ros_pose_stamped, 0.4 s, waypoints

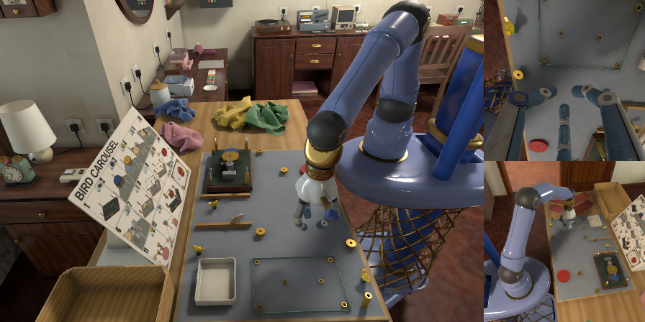R 395 363 112, 1 0 -100, 91 -42 1, 28, tips 0 -22 147, 19 11 147, -19 11 146. Base. Camera 556 849 648, 0 -81 -58, -100 2 -3
pose: {position: {x: 0.3948, y: 0.3625, z: 0.1123}, orientation: {x: 0.844, y: 0.537, z: 0.002, w: 0.003}}
gripper: {position: 0.0279}
thumb: {thumb_x: 0.0000, thumb_y: -0.0217, thumb_z: 0.1465}
index: {index_x: 0.0191, index_y: 0.0109, index_z: 0.1466}
middle: {middle_x: -0.0191, middle_y: 0.0113, middle_z: 0.1463}
base: {forward: 0.0000, left: 0.0000, turn_left: 0.000}

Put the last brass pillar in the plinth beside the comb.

pose: {position: {x: 0.3129, y: 0.4952, z: 0.0899}, orientation: {x: 0.811, y: 0.585, z: 0.001, w: 0.000}}
gripper: {position: 0.0299}
thumb: {thumb_x: 0.0000, thumb_y: -0.0227, thumb_z: 0.1465}
index: {index_x: 0.0201, index_y: 0.0119, index_z: 0.1466}
middle: {middle_x: -0.0201, middle_y: 0.0113, middle_z: 0.1463}
